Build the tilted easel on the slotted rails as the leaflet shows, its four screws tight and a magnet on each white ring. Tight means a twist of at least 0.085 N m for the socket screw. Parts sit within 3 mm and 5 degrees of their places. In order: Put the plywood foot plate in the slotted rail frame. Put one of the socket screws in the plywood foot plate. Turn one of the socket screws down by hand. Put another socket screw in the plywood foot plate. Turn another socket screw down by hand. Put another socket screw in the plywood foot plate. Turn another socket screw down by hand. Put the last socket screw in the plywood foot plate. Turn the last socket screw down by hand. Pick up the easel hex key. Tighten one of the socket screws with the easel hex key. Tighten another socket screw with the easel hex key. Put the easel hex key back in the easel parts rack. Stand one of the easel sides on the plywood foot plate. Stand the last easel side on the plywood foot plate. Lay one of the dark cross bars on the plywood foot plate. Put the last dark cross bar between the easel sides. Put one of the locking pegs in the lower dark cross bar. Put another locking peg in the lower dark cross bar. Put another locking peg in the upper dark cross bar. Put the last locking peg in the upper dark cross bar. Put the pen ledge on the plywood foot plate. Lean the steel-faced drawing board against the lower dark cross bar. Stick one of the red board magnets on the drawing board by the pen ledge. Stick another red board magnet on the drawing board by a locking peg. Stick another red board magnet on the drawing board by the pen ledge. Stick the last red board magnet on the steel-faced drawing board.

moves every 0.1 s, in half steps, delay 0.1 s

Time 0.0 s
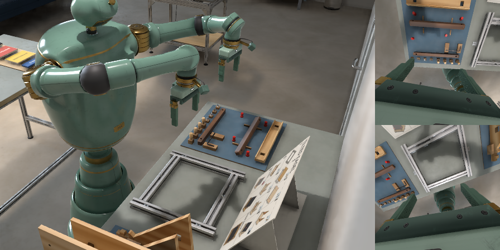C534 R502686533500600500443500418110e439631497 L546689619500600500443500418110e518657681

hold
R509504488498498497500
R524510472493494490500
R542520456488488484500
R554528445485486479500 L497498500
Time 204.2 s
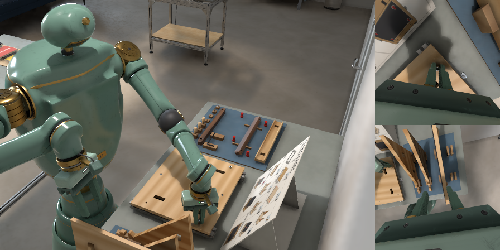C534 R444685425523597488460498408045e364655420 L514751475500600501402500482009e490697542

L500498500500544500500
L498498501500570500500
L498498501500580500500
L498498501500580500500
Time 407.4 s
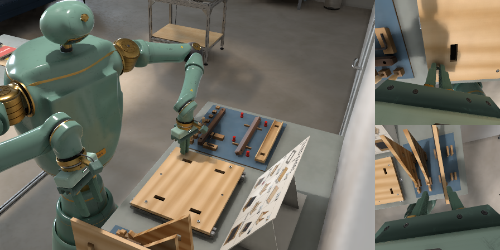C534 R444685425523597488460498408045e364654421 L502750566501600499431500428008e508671634

L498500501500532500500
L498500501502532499500
L500500500502532499500
L500500500500532500500
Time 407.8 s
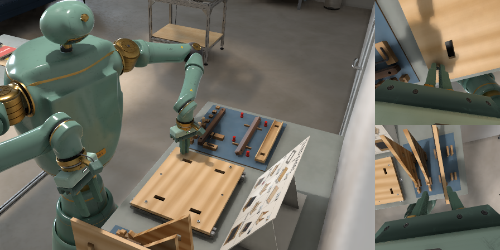C534 R444685425523597488460498408045e364654421 L502750566501600500416501446009e508671634

L498498501500530500500
L498498501500530500500
L498498501500532500500
L498498501500532500500
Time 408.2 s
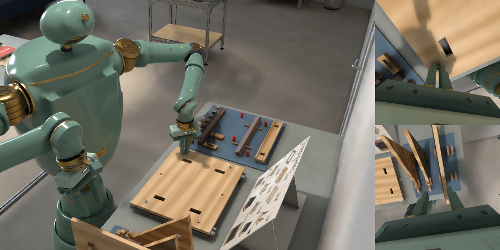C534 R445685425523597488460498408045e364654421 L502750566501600499406501467009e508671634

L500500500500532500500
L500500500501530502500
L498500501500530500500
L500500503500532500500
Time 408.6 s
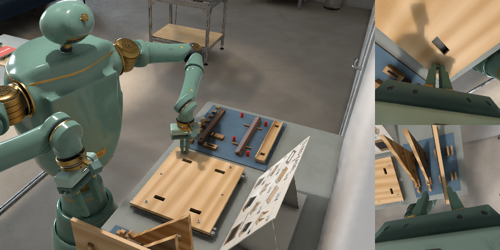C534 R444685425523597488460498408045e364654421 L502750566500600499401500489009e508671634

L500498503500532500500
L500498503502530499500
L498500501502526499500
L498498501500516500500
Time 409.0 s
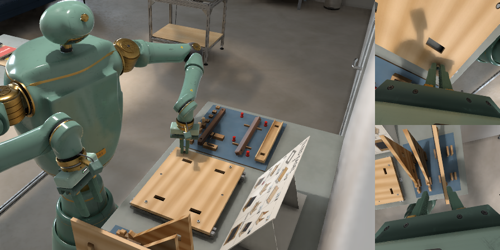C534 R444685425523597488460498408045e364654421 L502750566501600499401501512009e508671634

hold
hold
hold
L500500503500522500500
L500500503500552500500
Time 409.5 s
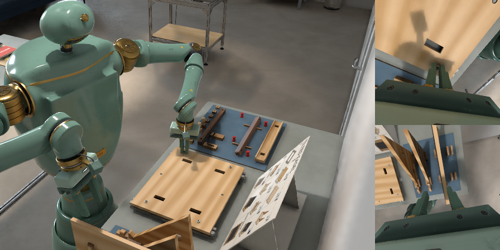C534 R444685425523597488460498408045e364654421 L502750566501600499401501517009e508671635

L500500503502570499500
L500498500502576499500
L500498500502578499500
L500498500500578500500
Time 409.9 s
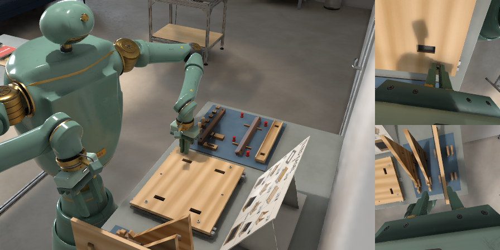C534 R444685425523597488460498408045e364654421 L502750566500600499419501559009e508672634

L498498501500578500500
L498498501500576500500
L498498501502576499500
L498498501502576499500
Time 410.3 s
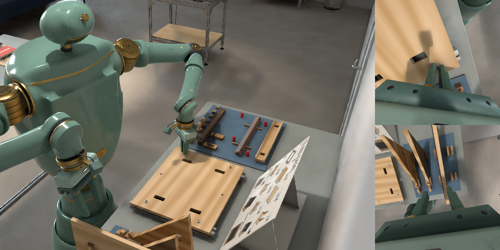C534 R444685425523597488460498408045e364654421 L502750566500600499463501593009e508672635

L498498501500576500500
L498498501500576500500
L498498501500576500500
L498498501500576500500
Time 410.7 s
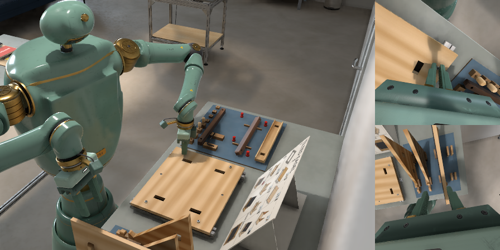C534 R444685425523597488460498408045e364654421 L503750566500600499512501599008e508672635

L498498501500576500500
L498498501502576499500
L498498501502576499500
L498498501501578502500
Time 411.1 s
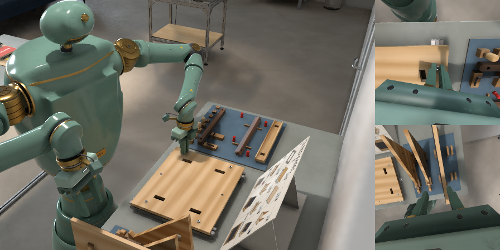C534 R444685425523597488460498408045e364654421 L503750566500600500568500573008e508672635

L498498501501576502500
L498498501500576500500
L498498501500576500500
L498498501500554500500
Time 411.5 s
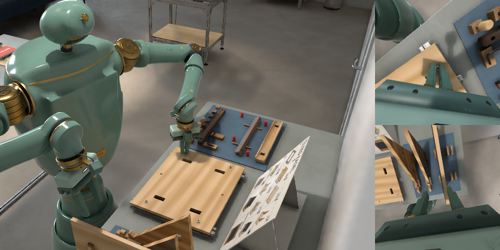C534 R444685425523597488460498408045e364654421 L503750566500600500597500525008e508672635

L498498501500522500500
hold
hold
L498500501500500500507
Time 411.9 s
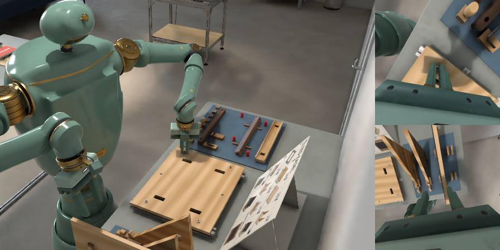C534 R444685425523597488460498408045e364654421 L503750566500600500600500501008e508672635

hold
hold
L500498500
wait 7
L500500500500492500500
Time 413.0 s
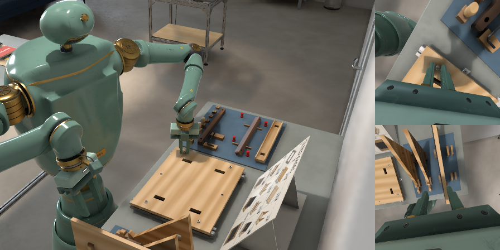C534 R444685425523597488460498408045e364654421 L502750566500600500600500501015e508672635

L500500500500470500500
L500500500500448500500
L500498500500438500500
L498498501500436500500
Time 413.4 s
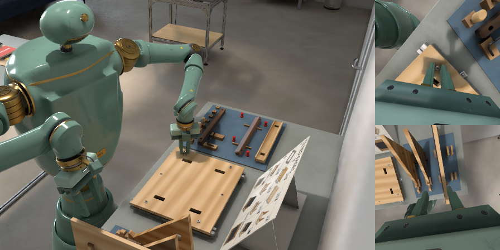C534 R444685425523597488460498408045e364654421 L503751566500600500598500521015e508673635

L498500501500438500500
L498500501500438500500
L500500500500438500500
L500500500500436500500
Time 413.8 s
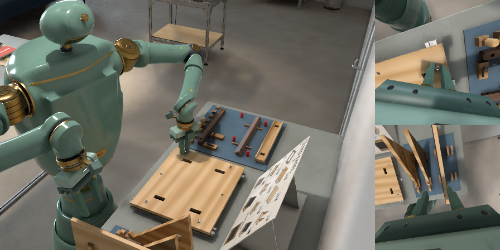C534 R444685425523597488460498408045e364654421 L503750566500600500578500563015e508673635

L498500501499436498500
L500498503499438498500
L501498502500438500500
L500498500500438500500
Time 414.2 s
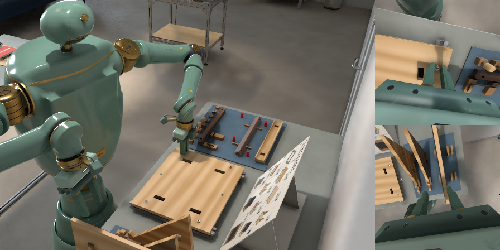C534 R444685425523597488460498408045e364654421 L502751566500600500541500591015e507673635

L499500498500438500500
L498500501500438500500
L498500501500438500500
L500500500500438500500
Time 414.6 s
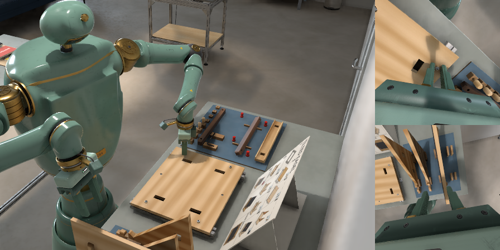C534 R444685425523597488460498408045e364654421 L502750566500600500502500600015e507673635

L500500500500438500500
L500498500500436500500
L500498500500438500500
L500500500500438500500
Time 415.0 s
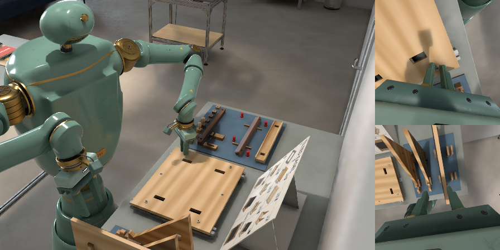C534 R444685425523597488460498408045e364654421 L502750566500600500452500587015e507673635

L500500500500438500500
L500498500500438500500
L498498501498436501500
L498500501499438498500
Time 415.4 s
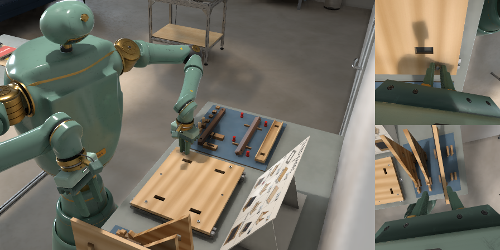C534 R444685425523597488460498408045e364654421 L502750566500600500418500557015e507674635

L498500501500438500500
L499500498500438500500
L500500500500444500500
L498500501500468500500
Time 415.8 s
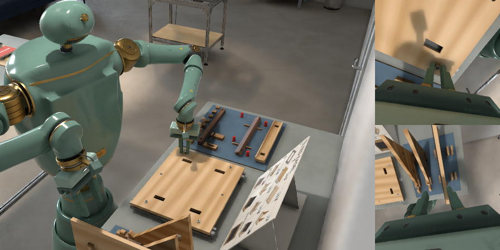C534 R444685425523597488460498408045e364654421 L502750566500600500402501519015e507674635

hold
hold
L500498500
hold
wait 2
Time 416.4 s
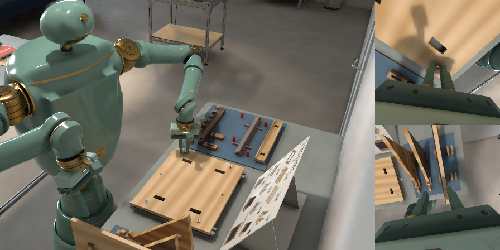C534 R444685425523597488460498408045e364654421 L502750566501600500400501500015e507674635

L500500500500500500496
hold
L500500500500500500497
hold
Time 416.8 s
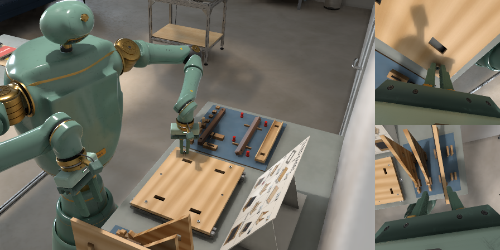C534 R444685425523597488460498408045e364654421 L502750566501600500400501500009e507674635

L498500501500500500497
hold
hold
hold
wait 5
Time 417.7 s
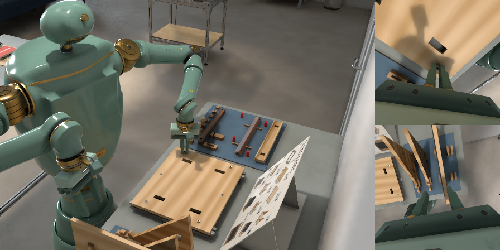C534 R444685425523597488460498408045e364654421 L502750566501600500400501500008e507674635

L500498500
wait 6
L500498500500510500500
L498498501500540500500
L498498501500566500500
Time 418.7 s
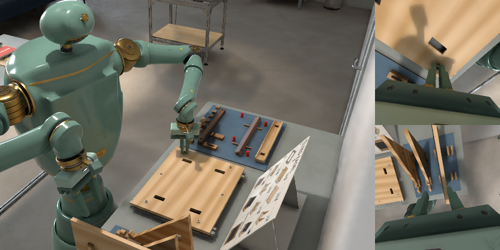C534 R444685425523597488460498408045e364654421 L502750566500600500400500502008e507674635

L498498501500580500500
L498498501500582500500
L498498501500580500500
L498498501500580500500
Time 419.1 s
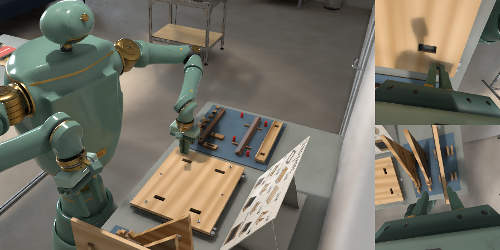C534 R444685425523597488460498408045e364654421 L502751566500600500416500554008e507674635

L500498500500580500500
L500498500500582500500
L500498500500582500500
L500498500500580500500
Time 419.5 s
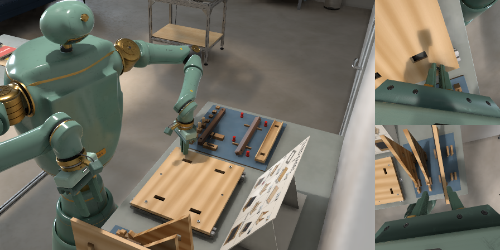C534 R444685425523597488460498408045e364654421 L502751566500600500460500592008e507674635

L500498500500580500500
L500498500500580500500
L500498500500582497500
L500498500499582498500
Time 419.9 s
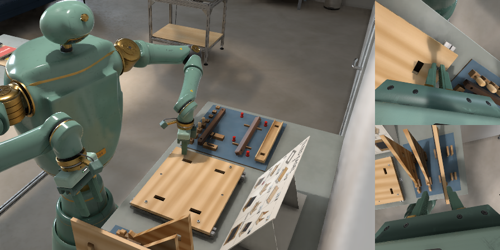C534 R444685425523597488460498408045e364654421 L502751566500600500518500598008e507674635

L500498500500580500500
L500498500500582500500
L500498500500582500500
L500498500500580500500
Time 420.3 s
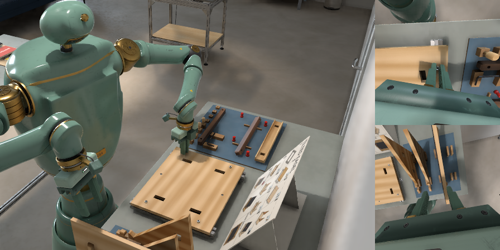C534 R444685425523597488460498408045e364654421 L503751566500600500571500571008e507674635

L500498500500580500500
L500498500500580500500
L500498500500572500500
L500498500500542500500
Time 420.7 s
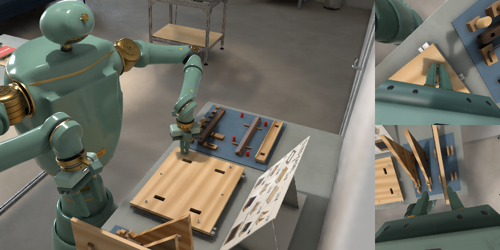C534 R444685425523597488460498408045e364654421 L503751566500600500598500519008e507674635

hold
hold
L500500500500500500507
hold
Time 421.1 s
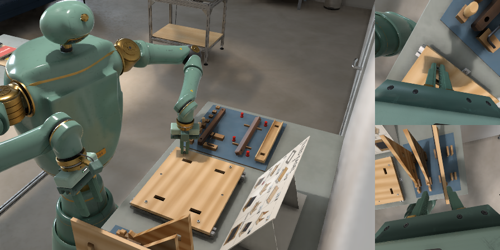C534 R444685425523597488460498408045e364654421 L503751566500600500600500500008e507674635

hold
hold
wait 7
L498498501500492500500
L498498501500470500500
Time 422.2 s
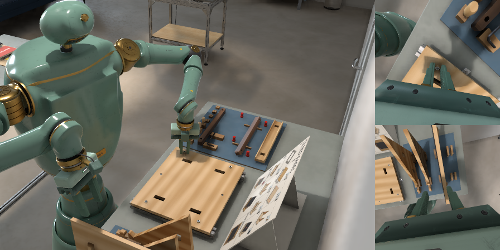C534 R444685425523597488460498408045e364654421 L503751566500600500600500500015e507675635

L500500500500448500500
L500500500500438500500
L500500500500438500500
L498498501500438500500
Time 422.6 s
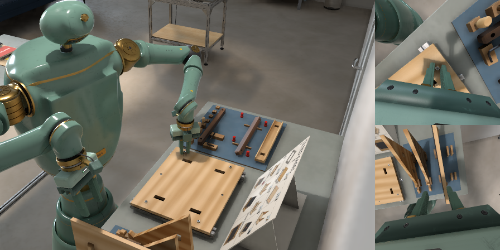C534 R444685425523597488460498408045e364654421 L503751566500600500596500526015e507675635

L498498501500436500500
L500500500500436500500
L500500500499438498500
L499500498499438498500
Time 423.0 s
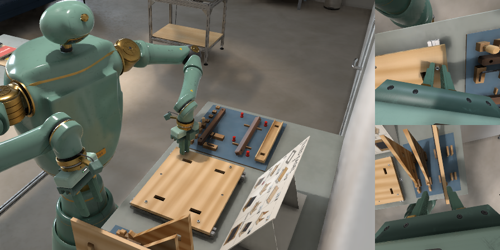C534 R444685425523597488460498408045e364654421 L503751566499600500570500571015e507675635

L500498500500438500500
L500498500500438500500
L500500500500438500500
L498500501500438500500
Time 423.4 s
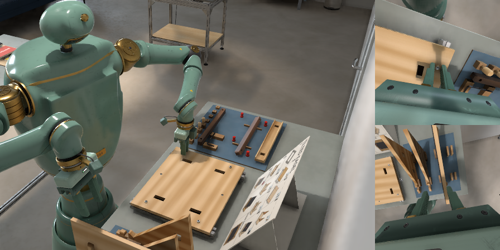C534 R444685425523597488460498408045e364654421 L503750566500600499531500595015e506675636

L498500501500436500500
L500498500500436500500
L500498500500438500500
L500500500500438500500
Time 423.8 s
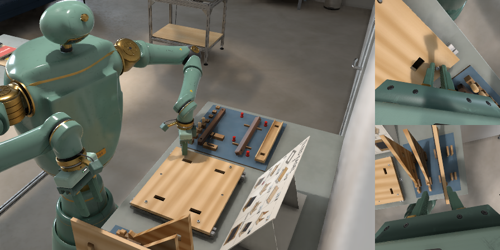C534 R444685425523597488460498408045e364654421 L502751566500600499485501599015e506675635

L498500501500438500500
L500500500500438500500
L500500500500436500500
L498500501500436500500
